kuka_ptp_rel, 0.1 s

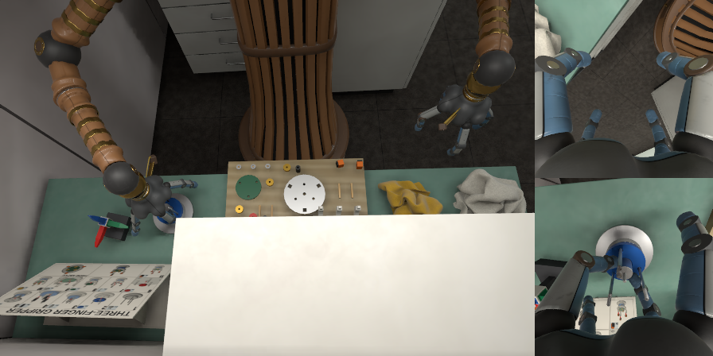R joints 74 61 -103 105 59 -86 -5, 583 -392 81, 0 0 -100, 75 66 0, 31, tips 0 -25 178, 117 0 177, 0 26 178, -120 0 177. L joints -59 -55 67 130 50 -97 104, 341 499 109, 0 0 -100, -1 -100 0, 150, tips 0 85 179, 85 0 179, 0 -84 179, -84 0 179. Torso joints 499. Base. Camera 861 50 1125, -33 -10 -94, -1 99 -10

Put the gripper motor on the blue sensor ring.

R: GRIP(42.7)
R: SET_index({index_x 4.2, index_y 0.0, index_z -3.0})
R: SET_ring({ring_x -1.7, ring_y 0.0, ring_z -1.0})
L: GRIP(150.2)
